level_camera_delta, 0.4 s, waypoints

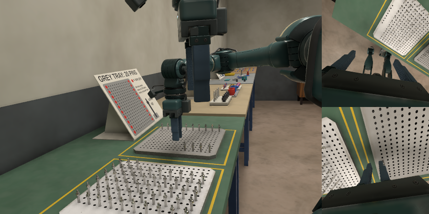R 35 247 769, 0 100 0, 35 0 94, 20. L 53 50 393, 0 100 0, 3 0 100, 110. Base. Camera 319, -1 19 98, 100 7 0

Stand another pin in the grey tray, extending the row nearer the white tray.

R386502407500500500500 L500500500 B500500500
